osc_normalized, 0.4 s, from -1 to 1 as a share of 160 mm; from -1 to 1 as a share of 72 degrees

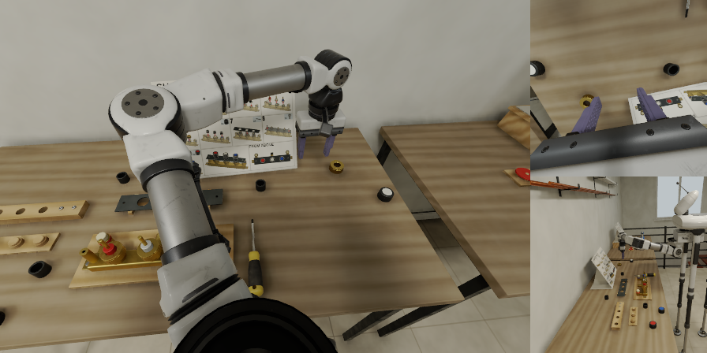R 719 -190 140, 0 0 -100, -4 100 0, 63. Base. Head -6 47. Camera 249 -8 560, 68 -7 -73, -10 -100 0

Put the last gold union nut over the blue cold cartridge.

[0.236, -0.466, -0.054, -0.002, 0.004, -0.022, -0.15, 0.000, 0.000, 0.000, 0.000, 0.000]
